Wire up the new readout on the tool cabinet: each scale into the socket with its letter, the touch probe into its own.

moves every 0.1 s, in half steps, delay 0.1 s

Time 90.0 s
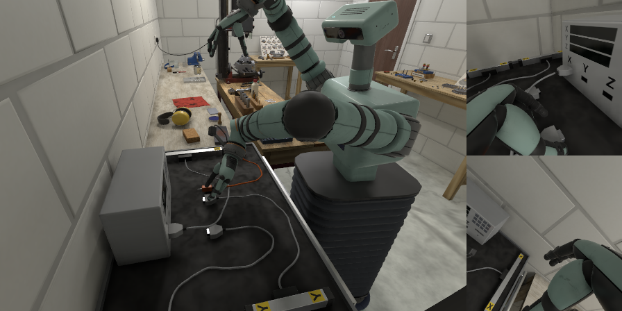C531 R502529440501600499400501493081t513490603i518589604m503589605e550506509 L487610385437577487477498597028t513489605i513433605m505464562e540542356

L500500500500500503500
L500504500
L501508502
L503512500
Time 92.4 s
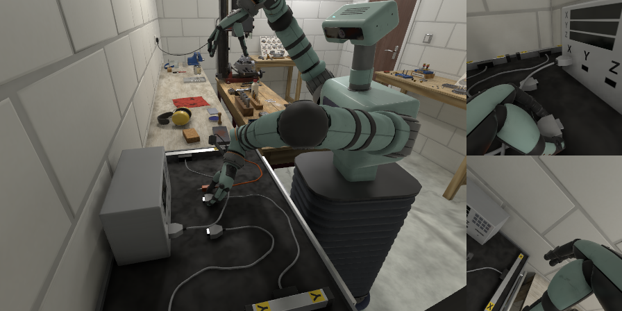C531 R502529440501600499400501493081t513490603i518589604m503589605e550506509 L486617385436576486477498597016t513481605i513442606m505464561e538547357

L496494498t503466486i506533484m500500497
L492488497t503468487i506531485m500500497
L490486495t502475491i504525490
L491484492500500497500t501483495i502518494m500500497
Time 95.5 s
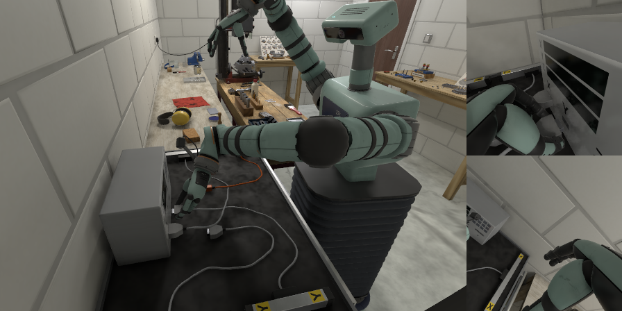C531 R502529440501600499400501493081t513490603i518589604m503589605e550506509 L469608363440579486475498597016t513481604i513443605m505463553e544550346

L499496498
L498496501502500499500
L498496501500500497500
L500496500
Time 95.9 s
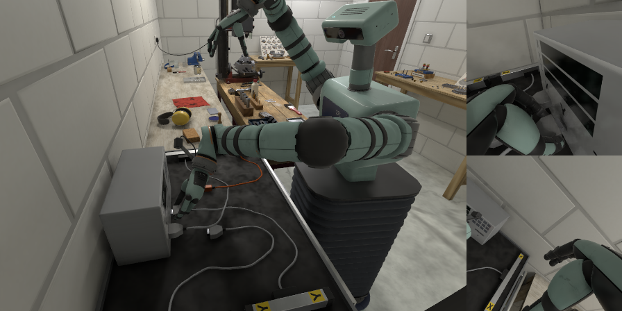C531 R502529440501600499400501493081t513490603i518589604m503589605e550506509 L468608363441580486475498597016t514481604i513442605m505463553e543550346

hold
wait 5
L501496502
L500498503
L498498501
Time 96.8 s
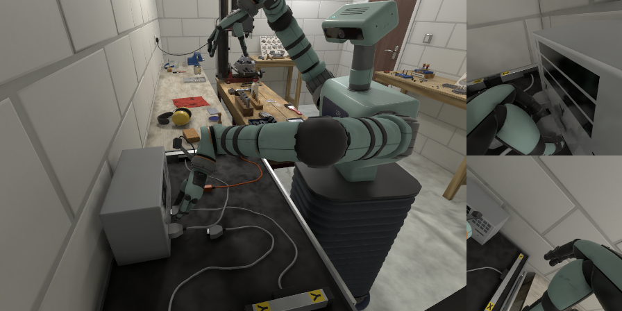C531 R502529440501600499400501493081t513490603i518589604m503589605e550506509 L468608363442580486475499597016t514481604i513442605m505463553e543550346

L498496501
L498496501
L497496500
L497496500
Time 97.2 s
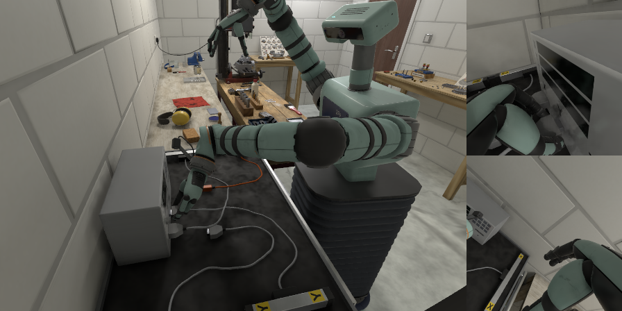C531 R502529440501600499400501493081t513490603i518589604m503589605e550506509 L468608363442580486475499597016t513481604i513442605m505463553e543551347

L496498501t503480494i502519493
L496498501t504476493i503523492
L496498501t504473491i504526490
Lt505469489i506529488
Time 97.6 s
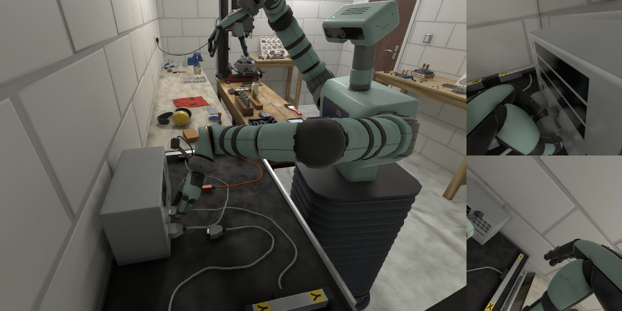C531 R502529440501600499400501493081t513490603i518589604m503589605e550506509 L467608363442580486475499597016t513481604i513442605m505463553e543551347

Lt506467486i504533484
Lt507466485i503534482
Li506533484
hold
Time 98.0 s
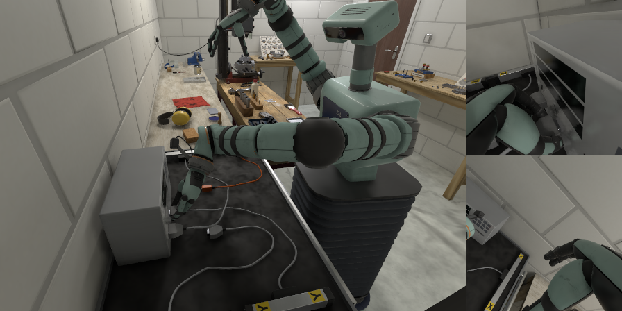C531 R502529440501600499400501493081t513490603i518589604m503589605e550506509 L467608363442580486475499597015t513480604i512442605m505463553e543551347

L497498500500498500500
L496498498
L496498498
L493498498
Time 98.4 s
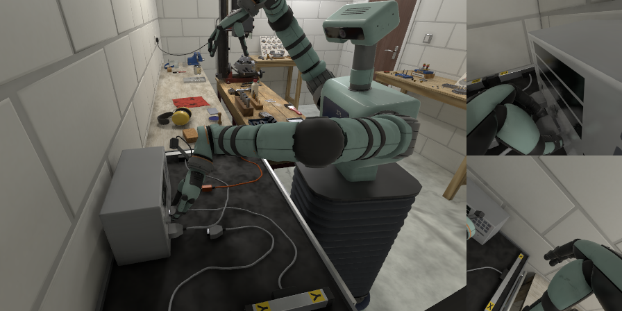C531 R502529440501600499400501493081t513490603i518589604m503589605e550506509 L467608363442580486475498597015t513480604i513442605m505463553e542551348

L493500498500498500500
L493500498
L492500499
L490500498
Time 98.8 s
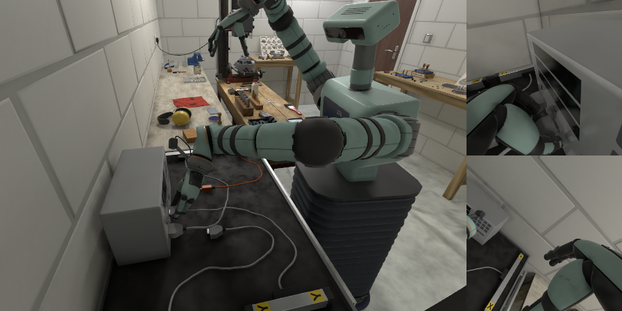C531 R502529440501600499400501493081t513490603i518589604m503589605e550506509 L466608363442580486474498596015t512480604i512442605m505463553e542551348

hold
L493500498499498498500
L490500498
hold
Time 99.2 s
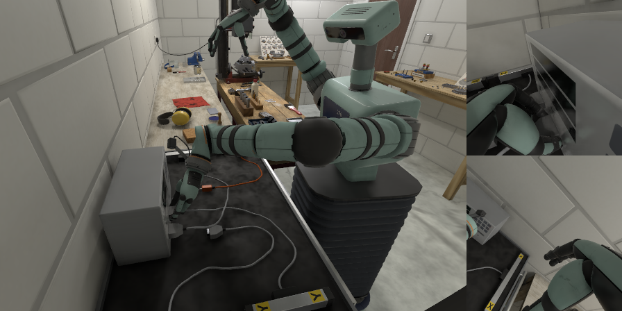C531 R502529440501600499400501493081t513490603i518589604m503589605e550506509 L465608363443581485473499596015t511480604i513442605m505463553e541552349

hold
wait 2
L496500498
L499500498
L500500500500502500500
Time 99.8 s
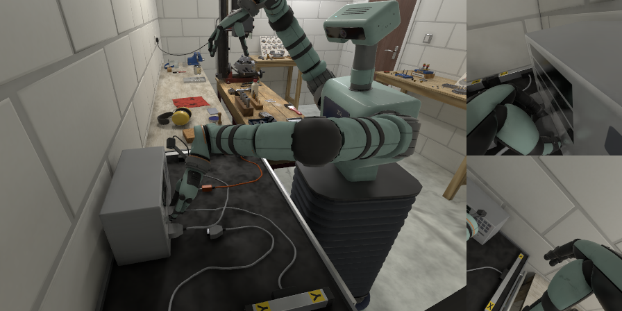C531 R502529440501600499400501493081t513490603i518589604m503589605e550506509 L465608362443581485473499596015t511480604i513442605m505463553e541551349

L503498500
L504498502500500503500t509466485
L504496502500500503500
L504496502
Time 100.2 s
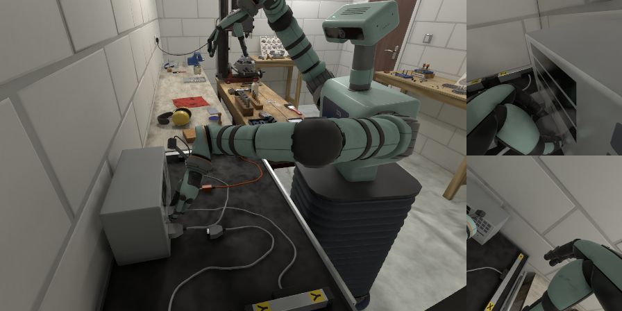C531 R502529440501600499400501493081t513490603i518589604m503589605e550506509 L466608363442580486474498597015t513480604i513442605m505463553e542551348

L504496502
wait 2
L504496502500500500500t503481495i502518494
Lt499500500i500501500
Lt500501500i500499500
Lt500501500i500499500
